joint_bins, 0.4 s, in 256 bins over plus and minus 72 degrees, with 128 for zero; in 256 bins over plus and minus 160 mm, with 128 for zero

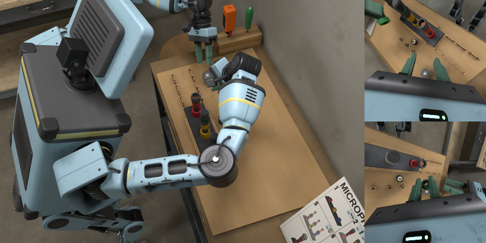R joints 126 28 -85 82 128 -83 35, 507 -42 230, -27 51 -82, -28 77 57, 18. L joints 127 35 -94 82 -50 77 -121, 541 103 187, -19 -56 -81, -32 81 -48, 45. Torso joints 407. Base. Camera 144 -822 1291, 17 54 -83, 92 -38 -6

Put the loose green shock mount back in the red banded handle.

126 134 136 140 121 136 109 1 119 133 141 129 146 124 126 104 128 128 128 128
